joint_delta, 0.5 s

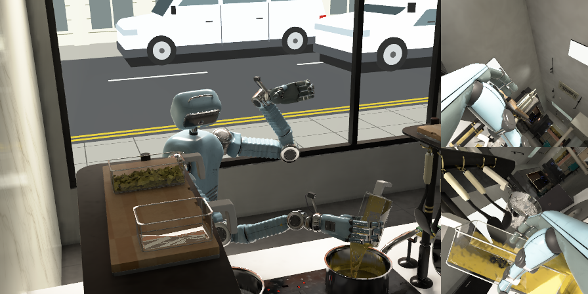R joints 49 14 -3 70 -3 -22 98, 809 -120 221, 60 79 -12, 80 -59 15, 81, tips 16 41 128, 24 139 128, 6 138 128, -12 138 123, -27 149 106. L joints 67 44 18 137 49 -86 113, 430 121 596, 27 -96 7, -91 -28 -29, 108, tips 16 -23 126, 25 -155 127, 7 -155 127, -11 -156 122, -28 -156 103. Torso joints 411. Camera 1171 -1759 1050, -47 82 -32, 87 49 -3

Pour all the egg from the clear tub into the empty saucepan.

R468541491488655622556485t501520500i500482502m500490500r500496500l499498502 L500500500501500499501500
